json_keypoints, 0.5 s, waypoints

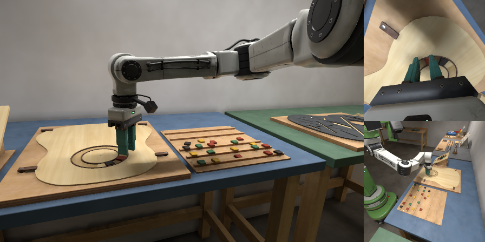R 783 188 40, 0 -1 -100, -72 70 0, 26. Base. Camera 167 315 295, 87 -42 -27, -43 -90 4
{"arm": {"points": [783.2, 188.9, 159.9, 799.3, 171.7, 40.0, 766.2, 203.9, 39.9]}, "base": [0.0, 0.0, 0.000]}

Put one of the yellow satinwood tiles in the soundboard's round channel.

{"arm": {"points": [760.8, 13.7, 178.6, 785.6, 0.5, 58.6, 735.2, 25.0, 58.6]}, "base": [0.0, -0.1, 0.000]}
